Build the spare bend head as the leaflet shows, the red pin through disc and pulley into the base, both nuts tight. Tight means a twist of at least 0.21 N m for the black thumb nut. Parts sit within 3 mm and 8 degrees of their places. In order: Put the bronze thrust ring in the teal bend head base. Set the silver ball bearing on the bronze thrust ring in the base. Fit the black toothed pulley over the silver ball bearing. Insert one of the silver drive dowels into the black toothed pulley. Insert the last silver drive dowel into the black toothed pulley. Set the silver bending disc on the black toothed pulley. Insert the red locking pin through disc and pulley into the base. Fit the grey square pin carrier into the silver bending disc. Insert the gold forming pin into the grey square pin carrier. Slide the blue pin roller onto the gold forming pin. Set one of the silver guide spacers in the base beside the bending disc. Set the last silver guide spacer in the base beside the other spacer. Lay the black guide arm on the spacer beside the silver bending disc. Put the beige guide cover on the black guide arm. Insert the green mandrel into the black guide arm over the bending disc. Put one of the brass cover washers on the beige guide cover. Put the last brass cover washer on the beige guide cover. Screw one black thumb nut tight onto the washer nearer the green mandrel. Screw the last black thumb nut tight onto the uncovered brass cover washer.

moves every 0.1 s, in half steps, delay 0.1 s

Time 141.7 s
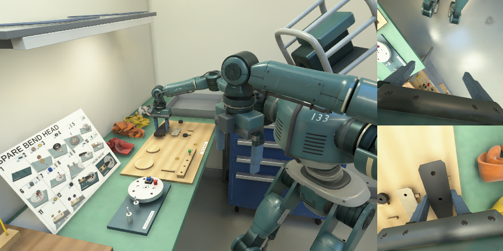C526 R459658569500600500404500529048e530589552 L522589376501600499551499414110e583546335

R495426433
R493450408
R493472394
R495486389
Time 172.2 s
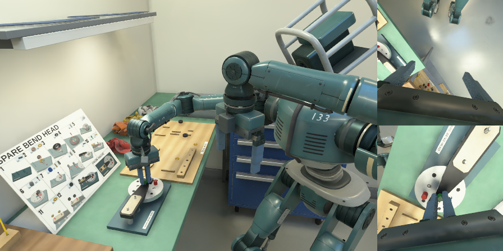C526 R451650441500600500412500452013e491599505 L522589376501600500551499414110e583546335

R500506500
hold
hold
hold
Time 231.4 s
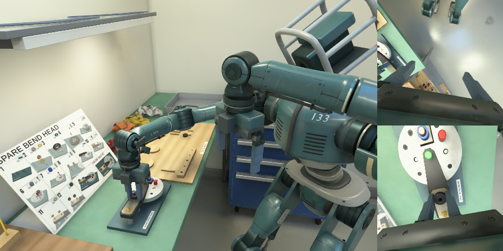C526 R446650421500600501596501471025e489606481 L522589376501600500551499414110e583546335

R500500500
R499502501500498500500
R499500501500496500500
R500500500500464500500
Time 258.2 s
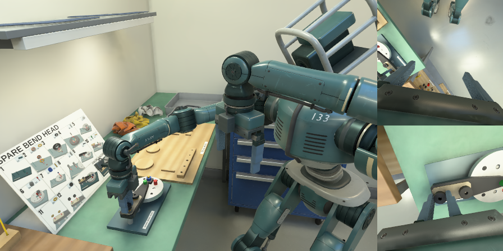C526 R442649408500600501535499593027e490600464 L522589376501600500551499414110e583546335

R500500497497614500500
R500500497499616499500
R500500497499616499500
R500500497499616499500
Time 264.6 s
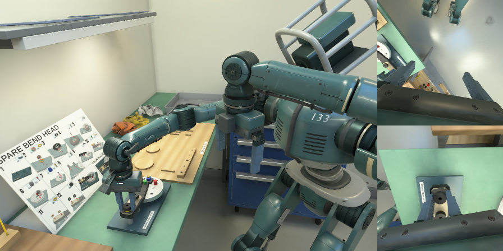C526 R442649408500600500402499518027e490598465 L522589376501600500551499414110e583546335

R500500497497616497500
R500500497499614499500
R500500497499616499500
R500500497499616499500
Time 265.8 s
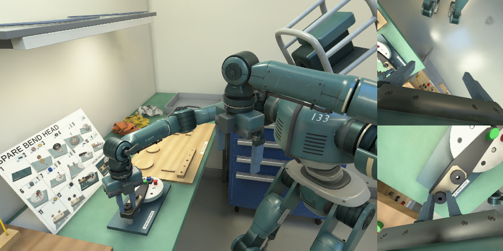C526 R442649408500600500588500547027e490601465 L522589376501600500551499414110e583546335

R499500499499614499500
R499500499499612499500
R500500497499578499500
R500500497499534499500
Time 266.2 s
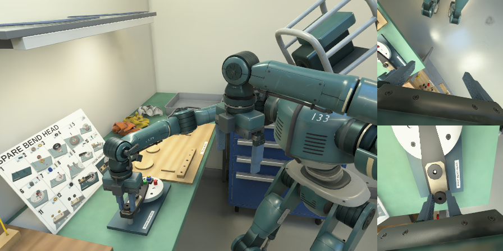C526 R442650408500600501595500470027e490601464 L522589376501600500551499414110e583546335

hold
hold
R500500497497500500510
R500500497497500500509
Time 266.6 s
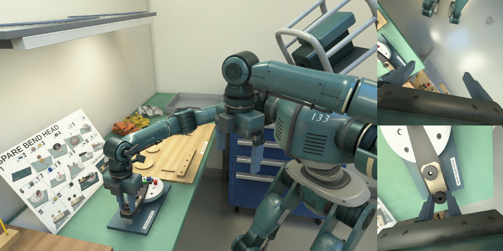C526 R442650408500600501593500463027e490602464 L522589376501600500551499414110e583546335

hold
R499500501
R499500501500496500500
R499500501500462500500
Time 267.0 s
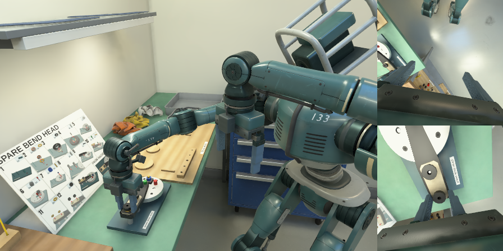C526 R442650407500600499593500463037e490602464 L522589376501600500551499414110e583546335

R499500501500420500500
R501500501501394501500
R501500501501386501500
R500500500501384501500
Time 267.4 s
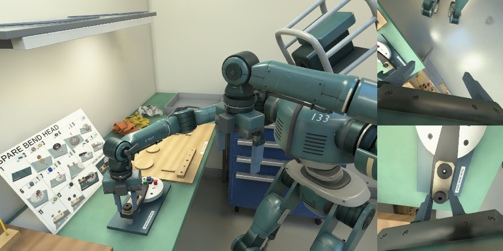C526 R442650407500600500598500520036e490601465 L522589376501600500551499414110e583546335

R499500501501386501500
R500500500499386501500
R500500500499386501500
R500500500501386501500
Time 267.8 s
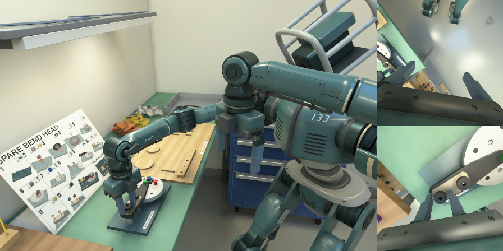C526 R442650407500600499552500585036e490600465 L522589376501600500551499414110e583546335

R501500499501384501500
R501500499500384500500
R500500500499384501500
R500500500499386501500
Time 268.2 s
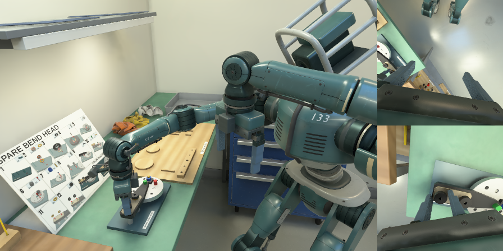C526 R442649407500600500473500596036e490599465 L522589376501600500551499414110e583546335

R500500500501386501500
R500500500501386501500
R500500500499386501500
R499500501499386501500
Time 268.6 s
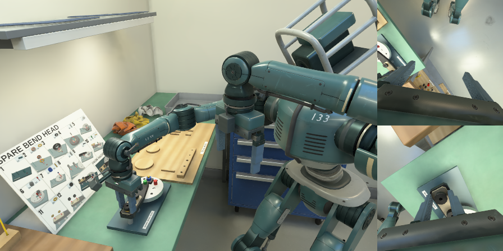C526 R442649407500600500411500546036e490598465 L522589376501600500551499414110e583546335

R500500500501384501500
R500500500501384501500
R500500500500386500500
R500500500500386500500
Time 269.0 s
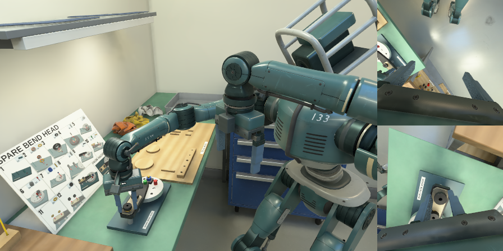C526 R442649407500600500406500466036e489597465 L522589376501600500551499414110e583546335

R501500499499384501500
R501500499499384501500
R499500501501386501500
R499500501501386501500
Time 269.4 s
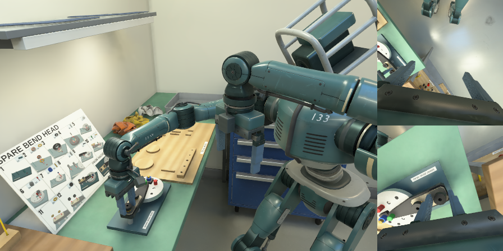C526 R442649407500600499462499408036e489597466 L522589376501600500551499414110e583546335

R500500500501386501500
R500500500500386500500
R500500500500390500500
R500500500500422500500
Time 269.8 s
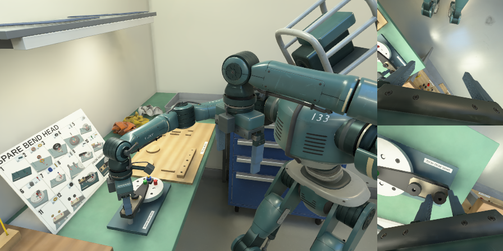C526 R442649407500600500541500409036e489596465 L522589376501600500551499414110e583546335

R500500500499466501500
hold
R500500500500500500464
hold
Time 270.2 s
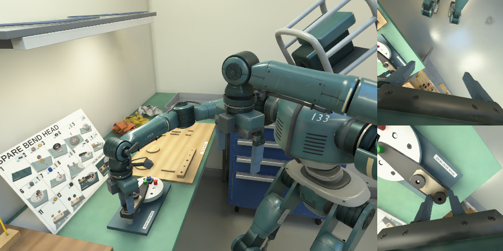C526 R442649407500600499562499422036e489596466 L522589376501600500551499414110e583546335

hold
hold
R501500499500502500500
R501500499500536500500
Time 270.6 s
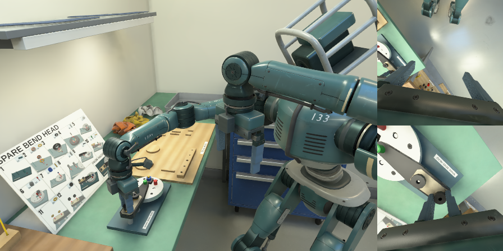C526 R442649408500600500562500422025e489596466 L522589376501600500551499414110e583546335

R501500499500580500500
R501500499500608500500
R501500499500616497500e503512497
R501500499500616497500
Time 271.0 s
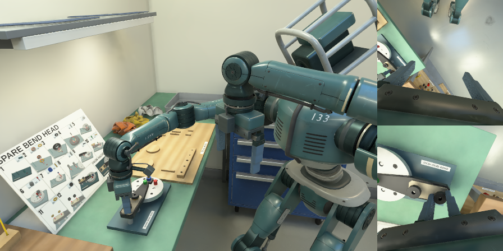C526 R442650408500600500510500400025e489596466 L522589376501600500551499414110e583546335

R501500499499616499500
R501500499499614499500
R501500499499614499500
R501500499499614499500
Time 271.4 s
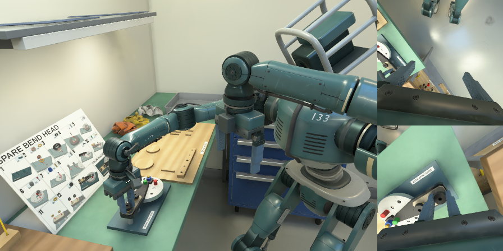C526 R442650408500600500433500425025e489598465 L522589376501600500551499414110e583546335

R501500499499614499500
R501500499499614499500
R501500499499614499500
R500500497497616497500
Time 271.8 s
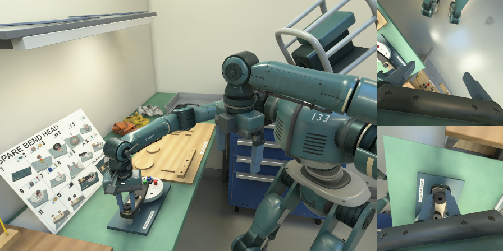C526 R442650408499600500400499498025e490598465 L522589376501600500551499414110e583546335

R500500497497616497500
R500500497499616499500
R501500499499614499500
R500500497499614499500
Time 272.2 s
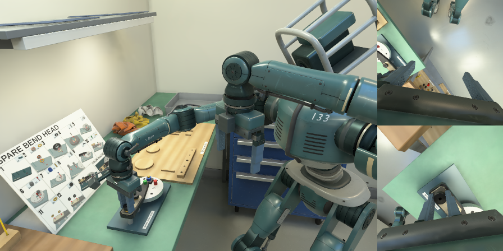C526 R442650408500600500431500572025e490599465 L522589376501600500551499414110e583546335

R500500497497614497500
R500500497497616497500
R500500497499616499500
R500500497499616499500
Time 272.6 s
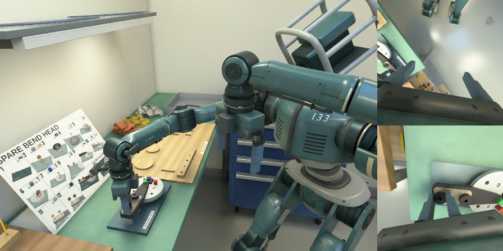C526 R442650408500600500505500600025e490600465 L522589376501600500551499414110e583546335

R500500497499614499500
R500500497499614499500
R500500497499614499500
R500500497499614499500
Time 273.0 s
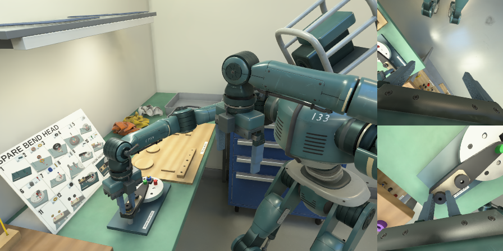C526 R442650408500600501577500564025e490600465 L522589376501600500551499414110e583546335

R500500497496616498500
R500500497496616498500
R500498497499612499500
R500498497499578499500
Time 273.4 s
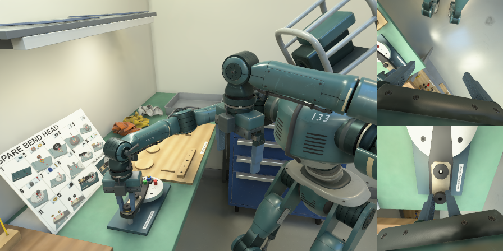C526 R442650408500600500599500487025e490602465 L522589376501600500551499414110e583546335

R500498497499534499500
hold
hold
R500498497499498499511
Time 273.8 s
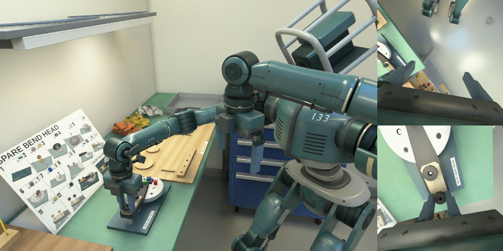C526 R442650408500600500593500463025e490602464 L522589376501600500551499414110e583546335

hold
hold
hold
R499500501500498500500
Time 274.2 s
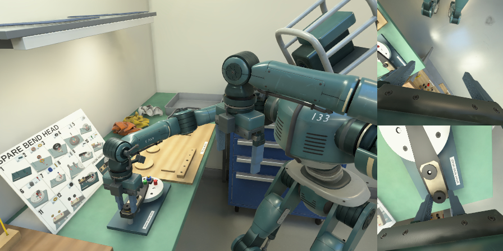C526 R442650407500600500593500463036e490602464 L522589376501600500551499414110e583546335

R499500501500464500500
R499500501499420501500
R500500500500392503500
R501500501500386503500
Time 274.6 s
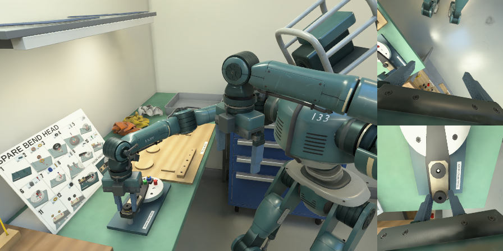C526 R442650407500600499600500499036e490601464 L522589376501600500551499414110e583546335

R501500501501386501500
R499502501501384501500
R500502500501386501500
R500500500500386500500
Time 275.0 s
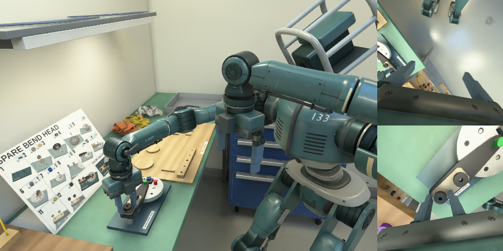C526 R442650407500600500568500573036e490600465 L522589376501600500551499414110e583546335

R500500500500386500500
R500500500499384501500
R500500500500386503500
R499500501500386503500
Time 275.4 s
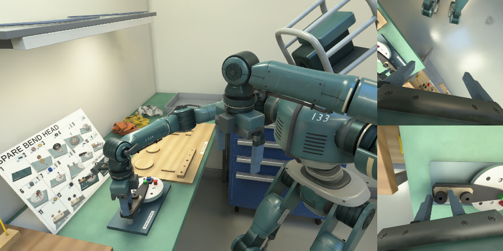C526 R442650407500600499493501600036e490599465 L522589376501600500551499414110e583546335

R501500499500386500500
R501500499500384500500
R500500500501384501500
R500500500500384503500
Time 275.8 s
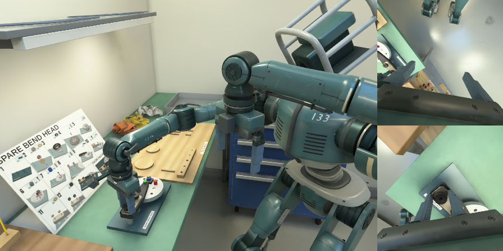C526 R442650407500600500422500563036e490598465 L522589376501600500551499414110e583546335

R500500500499386501500
R500500500500386500500
R500500500500386500500
R500500500501384501500
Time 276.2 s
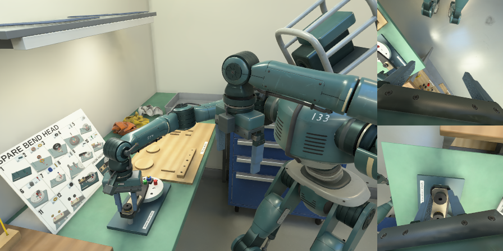C526 R442650407500600500401500485036e489598465 L522589376501600500551499414110e583546335

R500500500500386503500
R500500500499386501500
R500500500500386500500
R500500500500386500500
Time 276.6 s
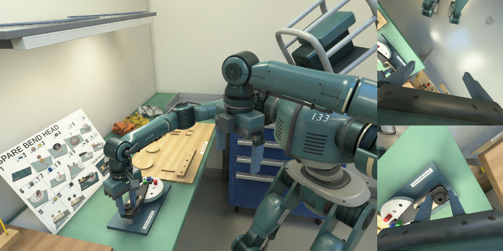C526 R442650407500600499443499418036e489597466 L522589376501600500551499414110e583546335

R500500500501386501500
R500500500501386501500
R500500500500386500500
R500500500500388500500
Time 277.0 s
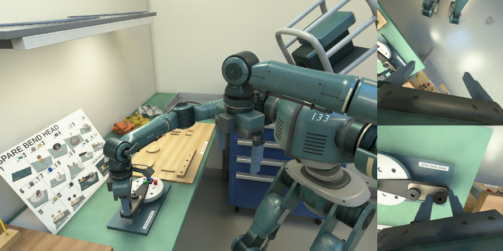C526 R442650407500600500522500402036e489596465 L522589376501600500551499414110e583546335

R500500500499422501500
R500500500499466501500
hold
R500500500500500500464
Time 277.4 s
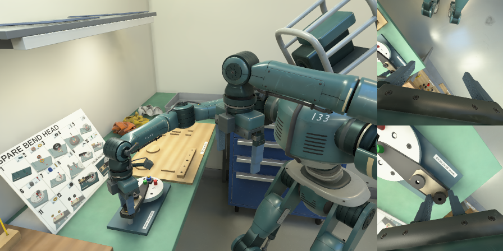C526 R442650407500600499562499422036e489596466 L522589376501600500551499414110e583546335

hold
hold
hold
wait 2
R501500499501546499500
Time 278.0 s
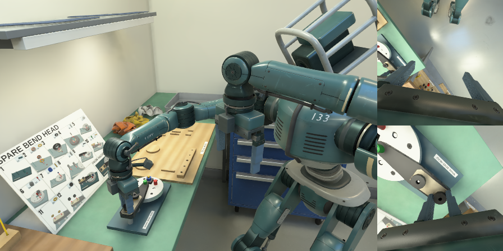C526 R442650408500600499562499422027e489596466 L522589376501600500551499414110e583546335

R501500499501592499500
R501500499500612500500
R501500499499614499500e499508499
R501500499499614499500
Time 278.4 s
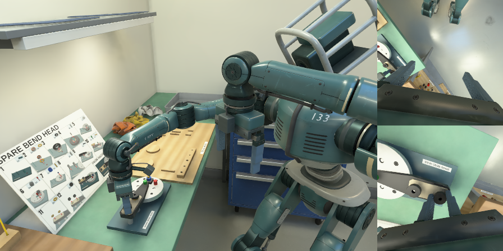C526 R442650408500600500516500401027e489596466 L522589376501600500551499414110e583546335

R501500499499614499500
R501500499499614499500
R501500499499614499500
R501500499499616499500
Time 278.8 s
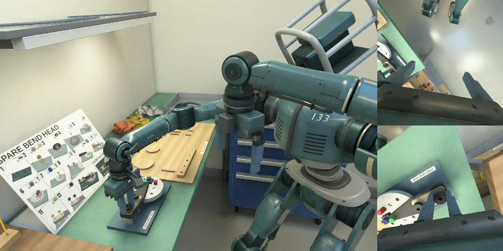C526 R442650408500600500439500421027e489597465 L522589376501600500551499414110e583546335

R501500499499616499500
R501500499499614499500
R501500499499614499500
R501500499499614499500
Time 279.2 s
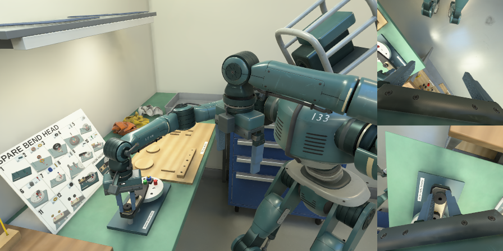C526 R442650408500600500400500491027e489598466 L522589376501600500551499414110e583546335

R501500499500614497500
R500500497500614497500
R500500497499616499500
R500500497499616499500
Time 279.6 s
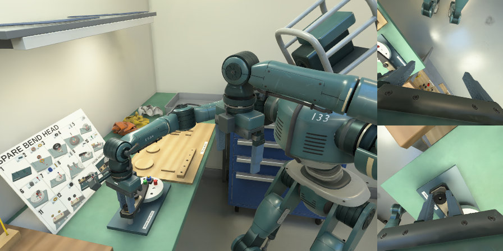C526 R442650408500600500426500567027e490598465 L522589376501600500551499414110e583546335

R501500499499610499500e501514499
R501500499499592499500
R500500497499572499500
R500500497499560499500
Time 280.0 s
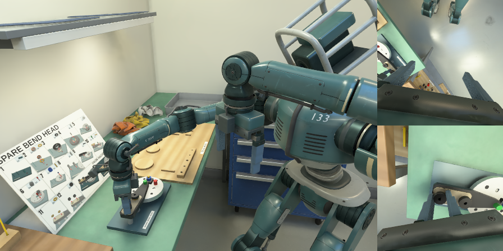C526 R442650408500600500492500600027e490600465 L522589376501600500551499414110e583546335

R500500497499558499500
R500500497497556500500
R500500497497556500500
R500500497499558499500
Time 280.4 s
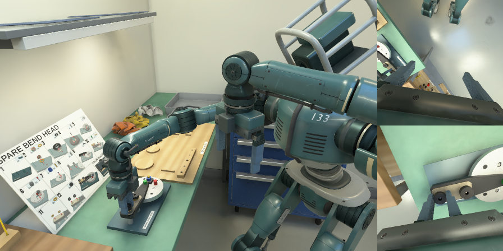C526 R442650408500600500534500594027e490601465 L522589376501600500551499414110e583546335

R499500499500558500500
R499500499500558500500
R499500499500558500500
R499500499500558500500
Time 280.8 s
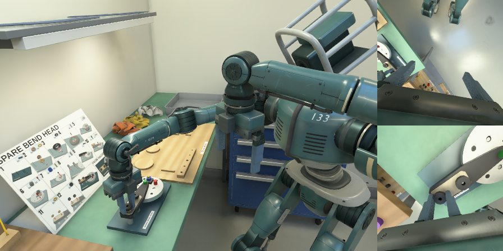C526 R442650408500600500569500573025e490601465 L522589376501600500551499414110e583546335

R499500499500556500500
R500500500500496500500
hold
hold
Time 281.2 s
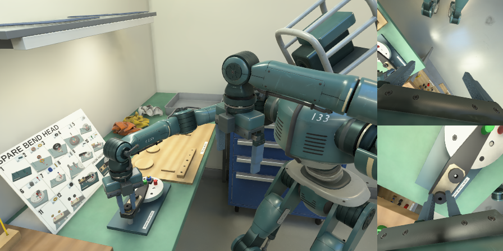C526 R442650407500600500585500552025e490601464 L522589376501600500551499414110e583546335

hold
hold
R500500500500514500500
R500500500500526500500
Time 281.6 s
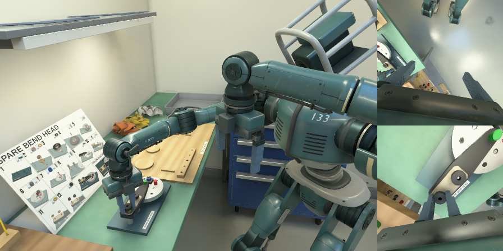C526 R442650407500600500582500558025e490601464 L522589376501600500551499414110e583546335

R500500500500524500500
hold
hold
R500500500500502500510
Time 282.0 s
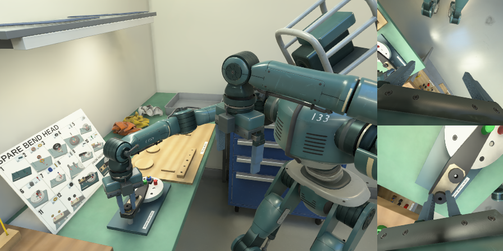C526 R442650407500600500588500548025e490601464 L522589376501600500551499414110e583546335

hold
hold
hold
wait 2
R500474500
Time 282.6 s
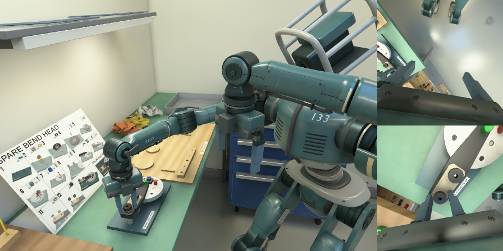C526 R442650407500600500588500547035e490601464 L522589376501600500551499414110e583546335

R501446501500500500540
R507426504500500500540
R515428510500500500540
R532436522500500500535
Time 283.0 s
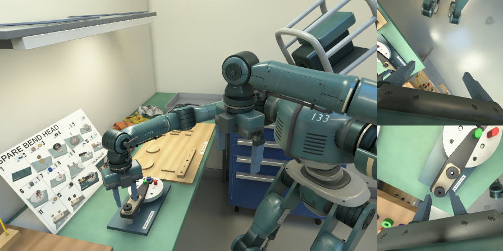C526 R443641408500600500588500547045e490597465 L522589376501600500551499414110e583546335

R547446530
R557452537e490486562
R560458537e493474565
R556466536e495472559
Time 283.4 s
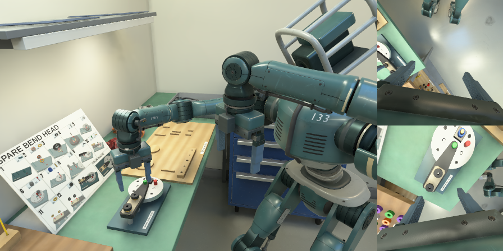C526 R451629413499600500588501547080e488594475 L522589376501600500551499414110e583546335

R546472528e500474544
R528484518e501482527
hold
hold
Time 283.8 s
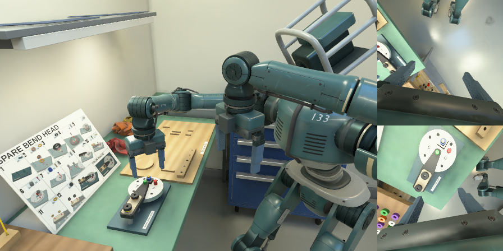C526 R460623419499600500588501547080e487589485 L522589376501600500551499414110e583546335

R500502500501500499500
R500500500
hold
hold
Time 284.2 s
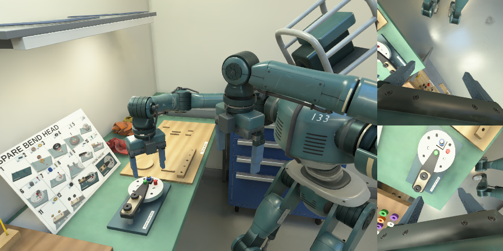C526 R461623419500600500588500547080e487589485 L522589376501600500551499414110e583546335

hold
hold
hold
hold
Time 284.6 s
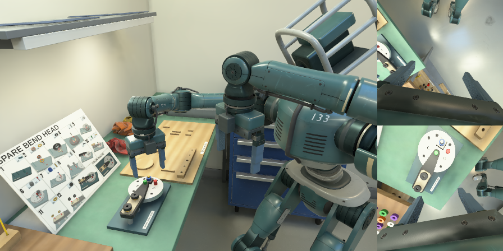C526 R460623419500600500588500547080e487589485 L522589376501600500551499414110e583546335

hold
hold
hold
hold
